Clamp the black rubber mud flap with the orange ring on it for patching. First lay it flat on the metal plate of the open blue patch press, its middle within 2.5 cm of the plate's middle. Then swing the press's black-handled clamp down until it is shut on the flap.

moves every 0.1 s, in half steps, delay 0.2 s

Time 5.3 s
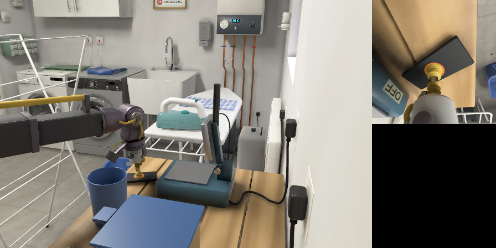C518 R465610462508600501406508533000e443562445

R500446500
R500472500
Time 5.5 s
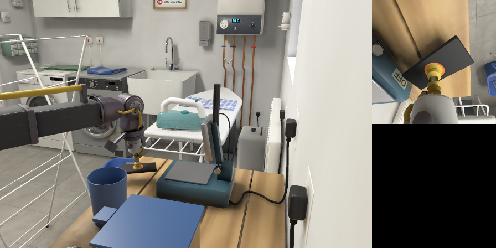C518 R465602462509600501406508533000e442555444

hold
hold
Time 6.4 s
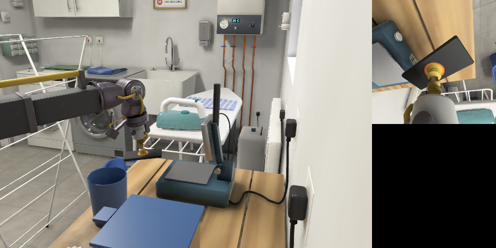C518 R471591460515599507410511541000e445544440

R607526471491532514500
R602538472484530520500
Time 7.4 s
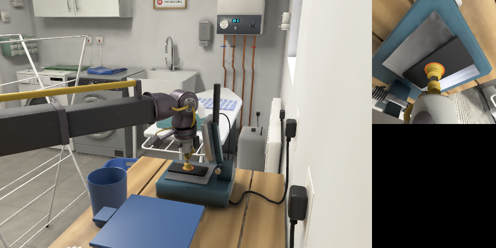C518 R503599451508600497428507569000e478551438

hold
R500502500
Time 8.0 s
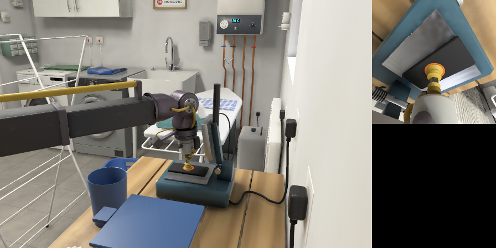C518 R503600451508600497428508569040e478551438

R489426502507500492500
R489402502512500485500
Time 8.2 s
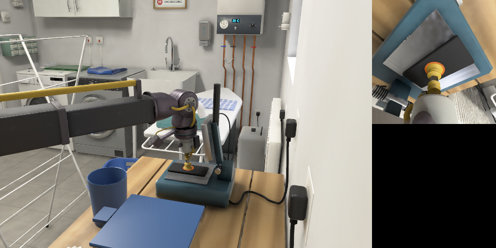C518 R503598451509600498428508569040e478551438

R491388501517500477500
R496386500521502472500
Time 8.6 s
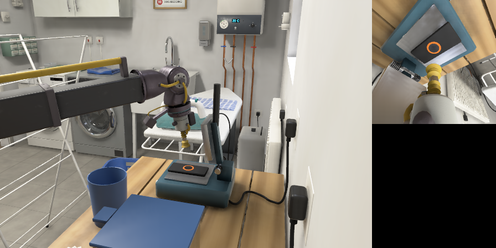C518 R501579451520598506429510570040e472536435

R515390493524502470500
R524392492524500470500
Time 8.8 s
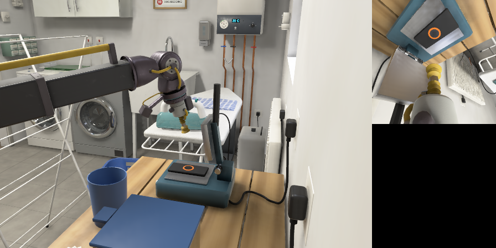C518 R501568451530595513431512571040e467528432

R529392491524500470500
R529392491522500474500
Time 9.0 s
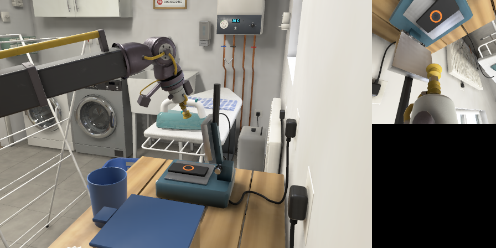C518 R503557450539590520432513573040e464520428

R531392490518502479500
R539396487512502485500
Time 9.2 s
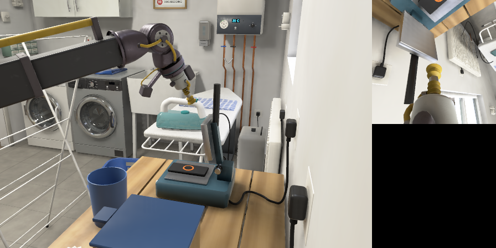C518 R506547449547584527434514574040e463514424

R560418482505504491500
R581446477500504494500
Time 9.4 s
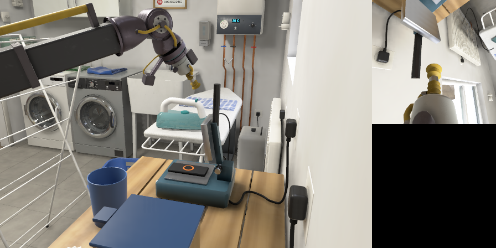C518 R509536448553579531435514575040e462507421

R598478472498506495500
R598502470
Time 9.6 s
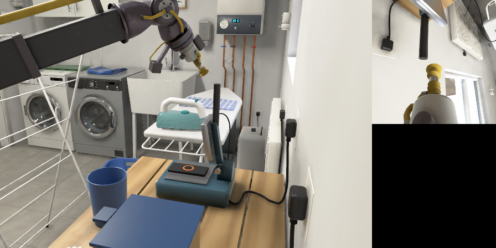C518 R515529446555577532436514576040e466500420

R574534478499504497500
R545556487
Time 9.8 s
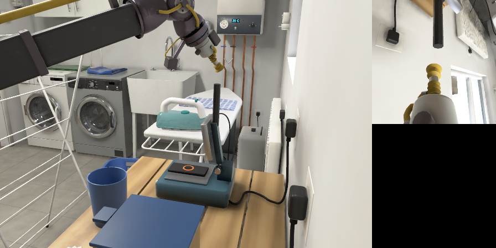C518 R525527443557577530438516577040e474497418

R517564494500502500500
R505554498
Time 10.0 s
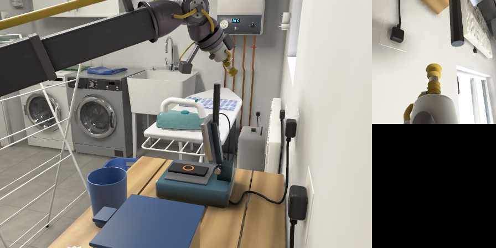C518 R532531441558576529439516577040e481499417

R501534498
hold
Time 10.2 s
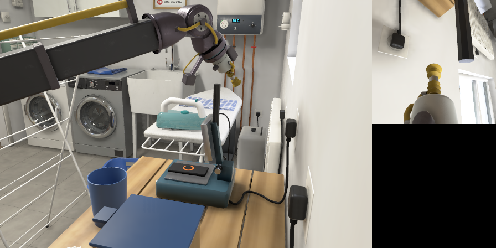C518 R533537441558576529439516578040e483505416

hold
hold
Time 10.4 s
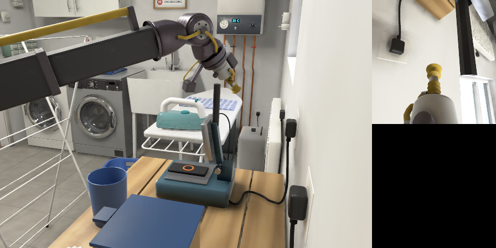C518 R533540441558576529439516578040e483508416

R473500509500498500500
R446500518500496500500
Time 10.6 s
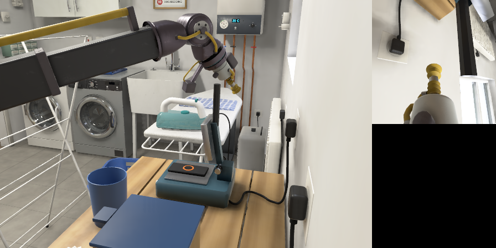C518 R533540441558576529439516578040e483509416

R424502525499494502500
R422506526499492504500
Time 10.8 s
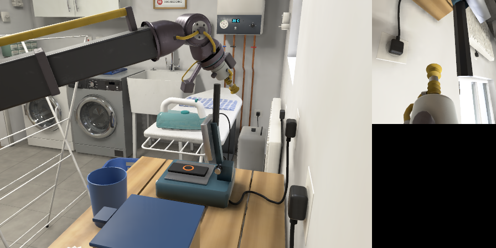C518 R531540442557576530439516577040e482509416

R415516528498492506500
R403526532495490507500
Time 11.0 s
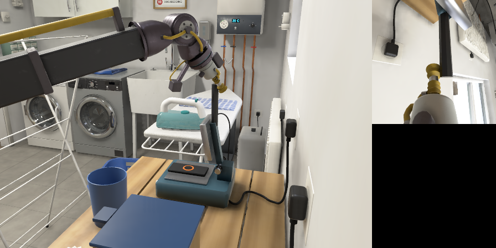C518 R523540444556577530437516576040e476509418

R400538533495490507500
R403550532495490507500
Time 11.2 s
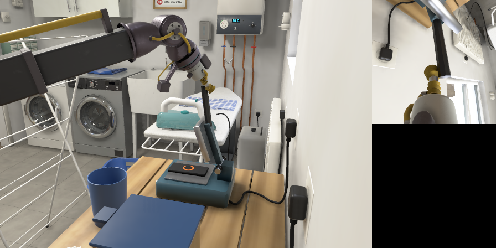C518 R515542447554578531434516574040e469510419

R410560530497490507500
R417568529495490507500
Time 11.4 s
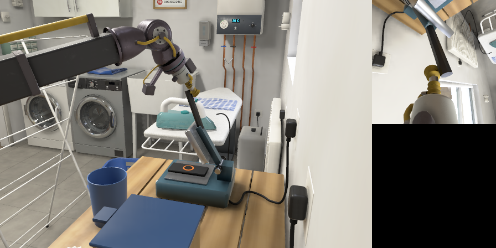C518 R505546450551580532432515571040e462512422

R426576528495492507500
R431582525495492507500
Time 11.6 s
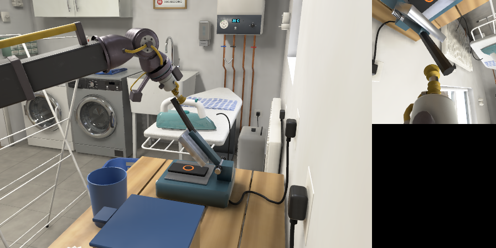C518 R496552453548581533429515569040e454516423

R440590523495492507500
R450592520495494507500
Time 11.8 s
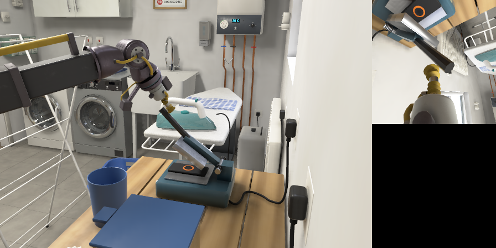C518 R489559456546583532427514567040e448522425

R460590515495496507500
R472578513
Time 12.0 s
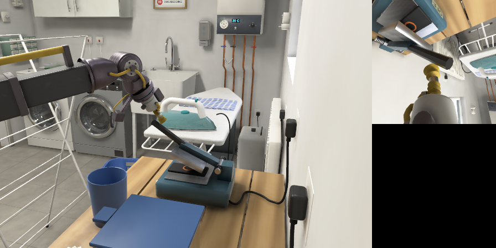C518 R484568458543584532425514564040e444529427

R481560510499498504500
R489544507499498504500
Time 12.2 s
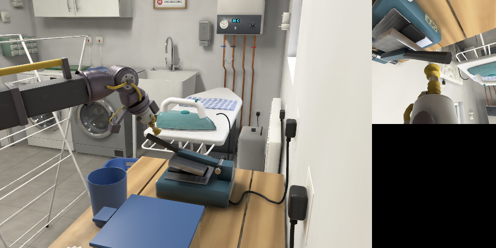C518 R480577459541586532424513563040e441536429

R495524502
hold
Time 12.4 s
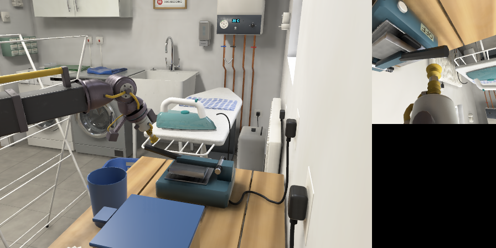C518 R478582460540586531423513563040e439541430

hold
hold
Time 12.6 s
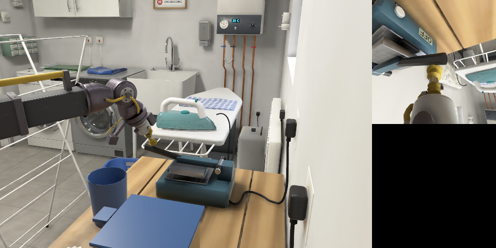C518 R478584461539587531423512563040e439544430

R497474497501500498500
R492446493501500496500
R482414485505500493500
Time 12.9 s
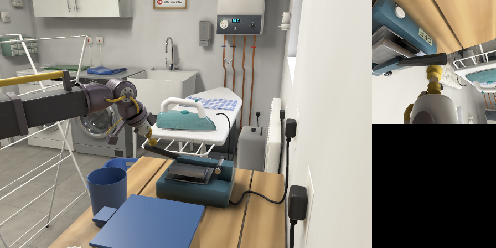C518 R478584460539587531423512563040e439544430

R472398477507500492500
R461394468508500490500
